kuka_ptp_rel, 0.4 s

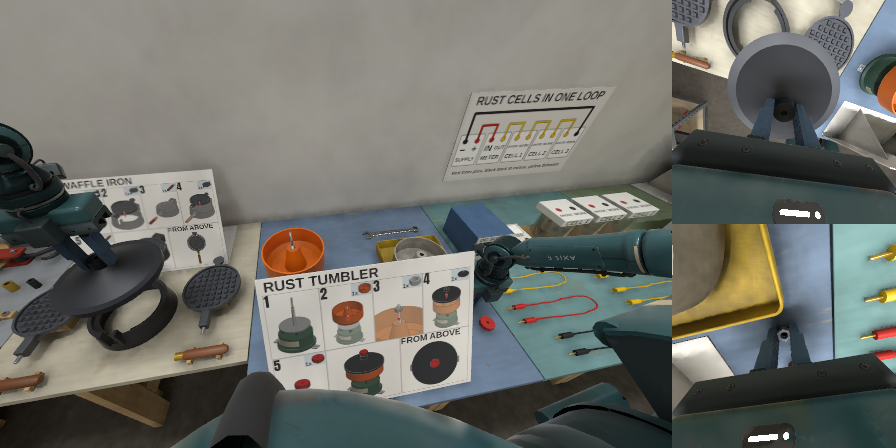R joints 77 75 -120 90 -94 47 25, 357 -479 12, 0 0 -100, -13 -99 0, 16. L joints 118 51 -122 92 -73 80 34, 497 306 289, 1 0 -100, -1 -100 0, 27. Torso joints 460. Base. Head -16 41. Camera 111 -23 616, 73 -21 -66, -27 -96 0

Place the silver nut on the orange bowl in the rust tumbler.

R: PTP_REL {A1 6.51, A2 6.93, A3 4.32, A4 7.69, A5 -1.43, A6 10.87, A7 -0.04}
R: GRIP(0.0)
L: GRIP(1.4)
